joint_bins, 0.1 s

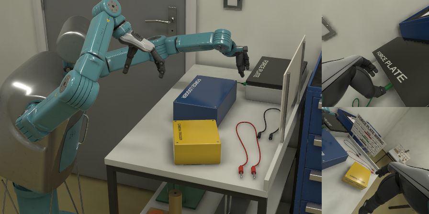R joints 152 28 -65 95 95 -115 69, 493 -119 298, 0 0 -100, 100 0 0, 96, tips 15 -12 123, 21 106 124, 4 106 125. L joints 124 35 -87 49 45 -92 93, 770 465 91, 27 9 -96, -16 -98 -14, 46, tips 15 -17 124, 21 -79 125, 4 -76 125. Torso joints 67. Base. Camera 902 -1639 929, -20 88 -43, 98 22 -2

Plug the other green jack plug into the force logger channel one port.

128 128 128 128 128 128 128 255 128 128 128 128 128 128 128 128 128 129 128 128 128 128 128 127 206 128 132 128 128 124 128 128 124 128 128 128 128 128
